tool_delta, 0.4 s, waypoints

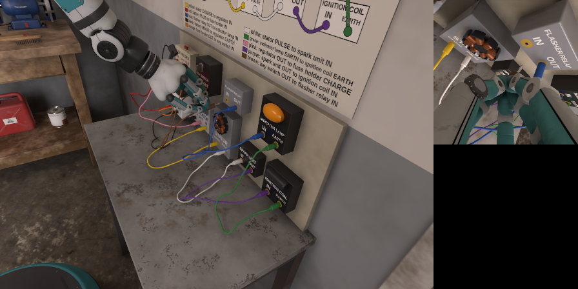R -21 332 627, 75 63 17, 30 -11 -95, 4, tips 0 -9 148, 8 -1 148, 3 8 150, -8 10 147, -11 -5 146. Base. Camera 553, 3 59 80, 100 -5 0

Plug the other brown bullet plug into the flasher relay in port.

R513495513501500499496t500510494i485503490m491484490r508489492l512505492 B500500500
